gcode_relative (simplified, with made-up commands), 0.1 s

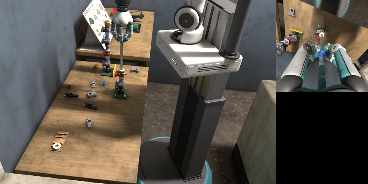R 318 -197 360, 0 1 -100, 84 54 0, 18, tips 0 -17 147, 16 -5 146, 10 14 147, -11 14 147, -17 -6 147. Base. Camera 618 1004 937, -26 -76 -60, -96 28 6

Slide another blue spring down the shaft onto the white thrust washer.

G91 G1 X-0.2 Y-0.2 Z-12.3 A0.0 B0.0 C0.0 S3.2
M100 (little) -1.1 -0.3 1.1
